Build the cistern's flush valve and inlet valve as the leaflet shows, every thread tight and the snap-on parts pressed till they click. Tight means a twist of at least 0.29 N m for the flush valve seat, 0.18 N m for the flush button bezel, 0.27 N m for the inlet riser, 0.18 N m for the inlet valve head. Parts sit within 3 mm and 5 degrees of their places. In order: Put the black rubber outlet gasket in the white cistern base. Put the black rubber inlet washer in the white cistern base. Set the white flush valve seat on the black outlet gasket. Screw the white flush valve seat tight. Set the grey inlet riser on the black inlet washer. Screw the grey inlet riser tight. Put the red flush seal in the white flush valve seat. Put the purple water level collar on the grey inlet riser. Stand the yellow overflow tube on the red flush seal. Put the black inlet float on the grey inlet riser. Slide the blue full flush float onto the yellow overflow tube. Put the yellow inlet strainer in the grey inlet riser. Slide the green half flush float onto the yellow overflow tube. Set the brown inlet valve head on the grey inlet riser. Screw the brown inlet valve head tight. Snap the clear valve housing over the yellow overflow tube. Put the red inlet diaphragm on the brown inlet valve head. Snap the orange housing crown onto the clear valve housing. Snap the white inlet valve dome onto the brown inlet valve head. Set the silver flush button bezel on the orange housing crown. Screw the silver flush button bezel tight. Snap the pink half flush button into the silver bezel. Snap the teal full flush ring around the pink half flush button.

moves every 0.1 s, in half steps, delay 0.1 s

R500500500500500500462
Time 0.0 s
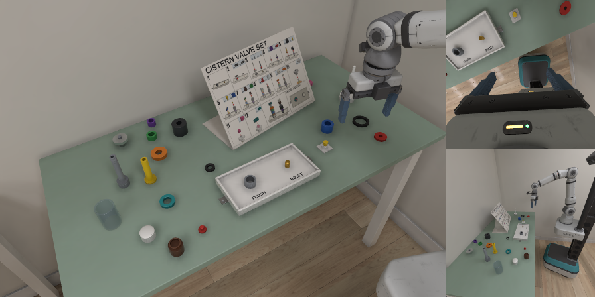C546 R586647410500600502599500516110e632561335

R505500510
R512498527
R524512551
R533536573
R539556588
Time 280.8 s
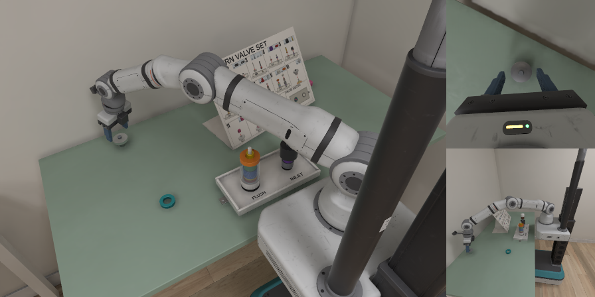C546 R397696464476596515552499586068e485610411

hold
R500518500
R503538499
R503550499
R501544498
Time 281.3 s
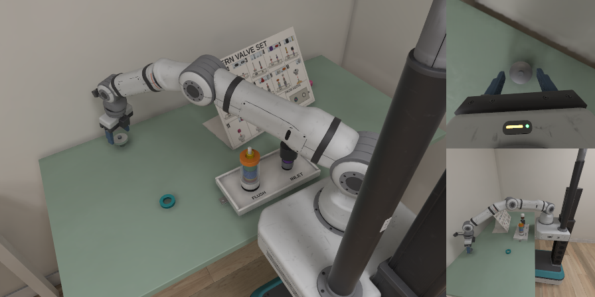C546 R397701464476596515552499586068e485611411

R500526500
hold
hold
R501498498500500500460
R501498498500500500460
R500498500500500500460
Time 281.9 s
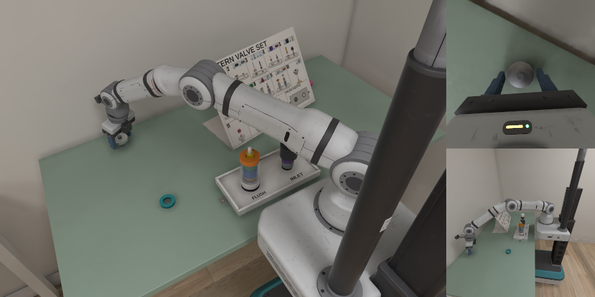C546 R397705464476596515552499586068e484615411

R500498500500500500460
R500500500500500500460
R500500500500500500490
R500500500500500500490
R500500500500500500490
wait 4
R501480498500498500500
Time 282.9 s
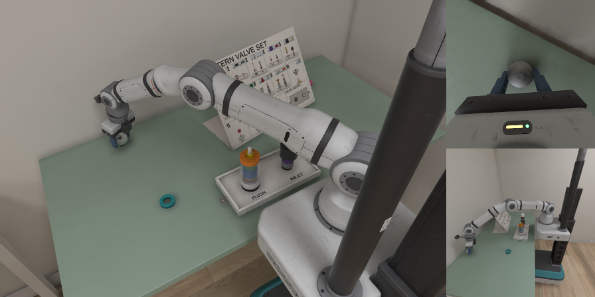C546 R397705464476596515552499586053e484615411

R506458495500492500500
R525438487499480502500
R548436475500468500500
R570440465500462500500
R580450458500460500500
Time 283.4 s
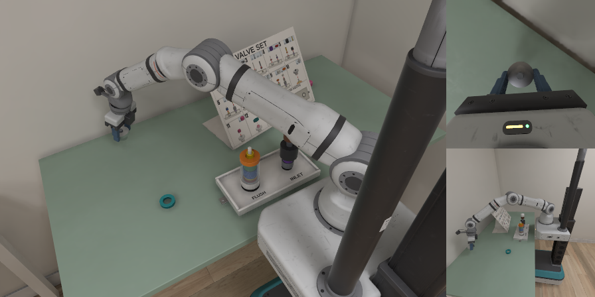C546 R403694461473596511537499593053e488601410

R590458453500460500500
R595462450499460497500
R598464449499460497500
R597464451499460497500
R597464451500460500500
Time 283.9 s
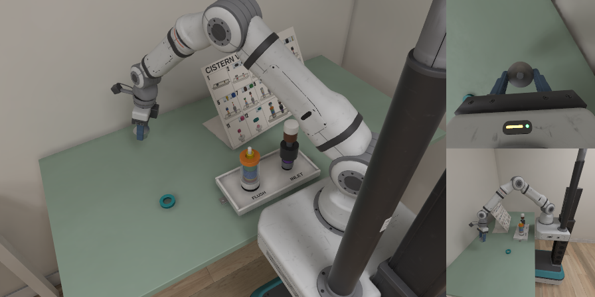C546 R427683449470596502503499600053e503575406

R598466449500460500500
R598466449499460497500
R598464449499460497500
R599464452498460499500
R600464450500460500500
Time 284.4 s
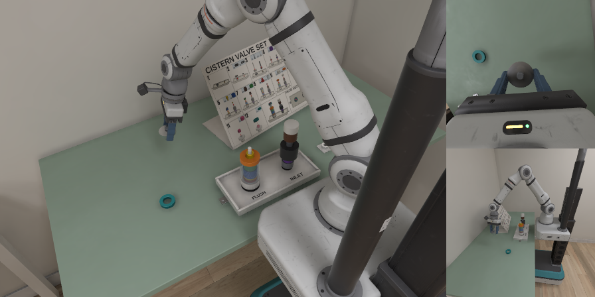C546 R451674437472596492468499595053e520557399

R600466450501460498500
R598466449499460497500
R598464449499460497500
R598464449498460499500
R600464450500460500500
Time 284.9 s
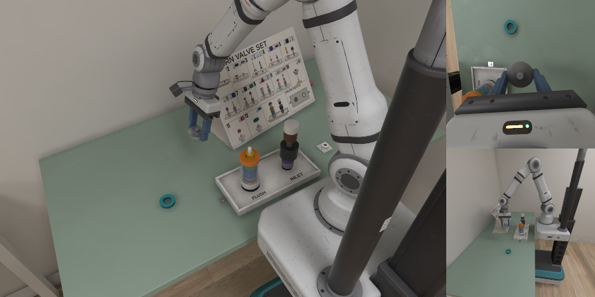C546 R476666425476596483438499578053e537546389

R599466452501460498500
R599466452499460497500
R599468452499460497500
R594476456499460497500
R581486463501462498500
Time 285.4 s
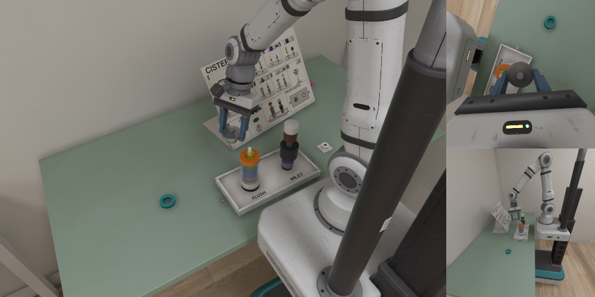C546 R501657412484596476415499552053e555538376

R551506476499472497500
R524520489498484499500
R507520498498492499500
hold
hold
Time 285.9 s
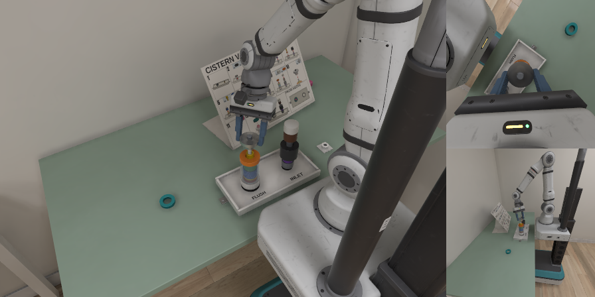C546 R511660408489596473407499536053e560537372

hold
hold
hold
R499498502
hold
R501500503
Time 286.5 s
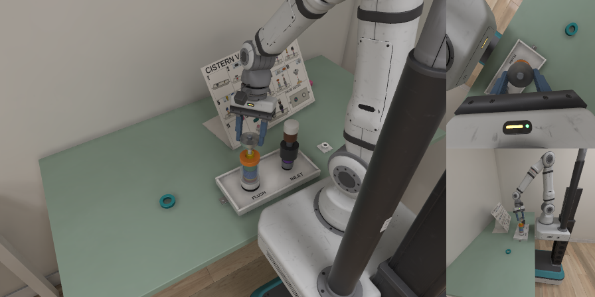C546 R511659408489596473407499536053e560537372

R502506501
R500510500
R500512500
R500508500
R500506500
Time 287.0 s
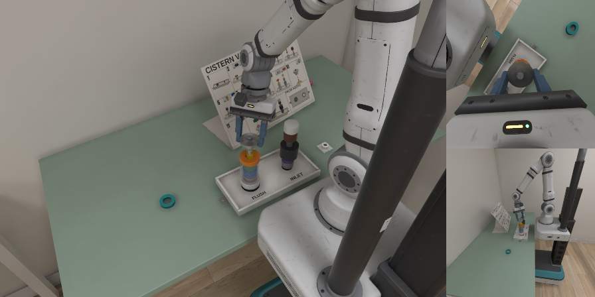C546 R511661408489596473407499536053e559537373

R499508502503500499500
R499510502
hold
hold
R499500502
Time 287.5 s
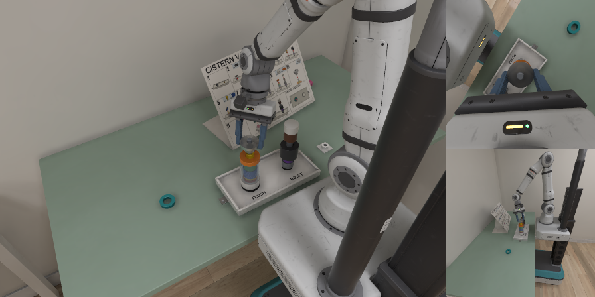C546 R510663408489596473407500536053e558538374

hold
hold
hold
R500500500
hold
hold
hold
R500500500500500500515
R500500500500500500509
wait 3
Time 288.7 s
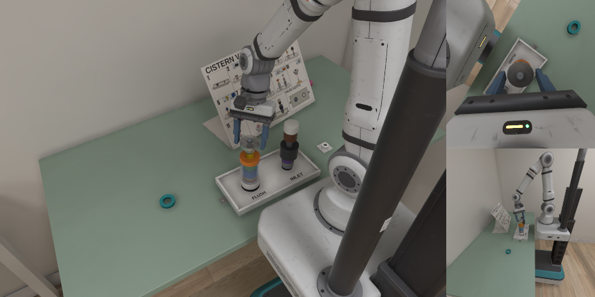C546 R510663408489596473407500536066e558538374

R499500502504500499500
R499502502512500495500
R502502501521500492500
R501500498531500489500
R501498498531500487500
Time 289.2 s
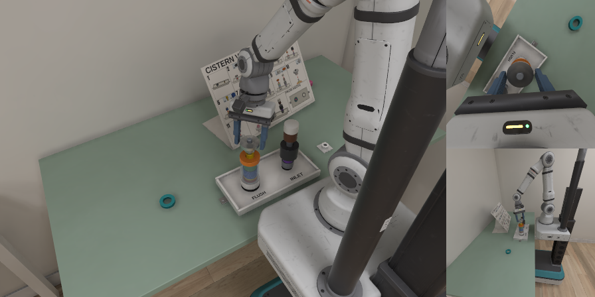C546 R511663408492598481407500536062e559537371

R501498498524500489500
R499500502514500494500
R499500502
hold
R501500498500500500460
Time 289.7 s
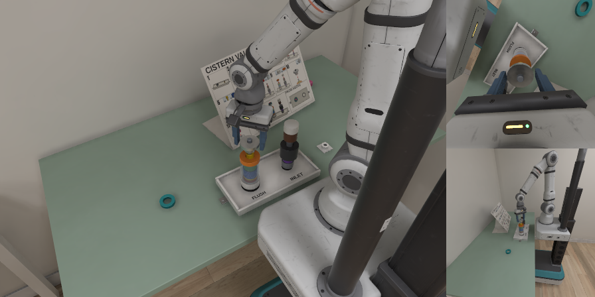C546 R510663408499600499407500536062e561537367

R500500500500500500460
R500500500500500500460
R500500500500500500460
R500500500500500500490
R500500500500500500490
R500500500500500500490
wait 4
R500500500500544500500
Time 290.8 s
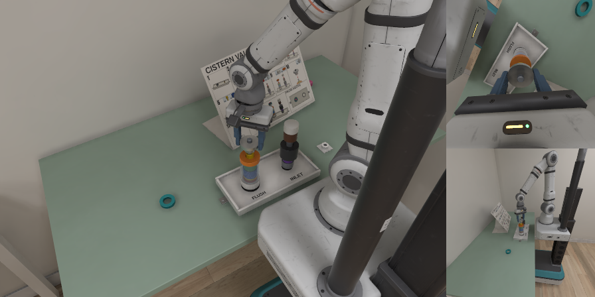C546 R510663408499600499407500536053e561537367

R500500500500588500500
R500500500500610500500
R500500500500612500500
R500500500500612500500
R500500500500612500500
